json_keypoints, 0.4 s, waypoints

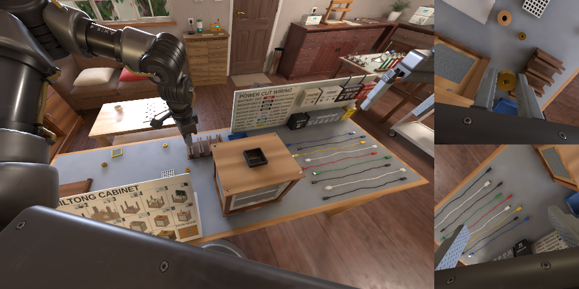R 521 -360 1232, 0 0 -100, 0 100 0, 110. L 458 199 1046, 0 1 -100, 76 65 0, 26. Base. Head 12 50. Camera 126 16 1454, 63 13 -77, 21 -98 0
{"right": {"points": [520.8, -360.3, 1351.9, 520.7, -425.4, 1231.9, 520.7, -295.4, 1231.9]}, "left": {"points": [458.0, 197.5, 1166.1, 475.4, 213.4, 1046.2, 440.5, 183.7, 1046.0]}, "base": [0.0, 0.0, 0.000], "head": [0.207, 0.874]}

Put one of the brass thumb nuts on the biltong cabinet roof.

{"right": {"points": [521.0, -360.8, 1352.4, 520.9, -425.8, 1232.4, 521.0, -295.8, 1232.4]}, "left": {"points": [469.1, 105.9, 1200.6, 479.6, 119.1, 1080.7, 458.7, 93.7, 1080.5]}, "base": [0.5, 0.0, 0.000]}
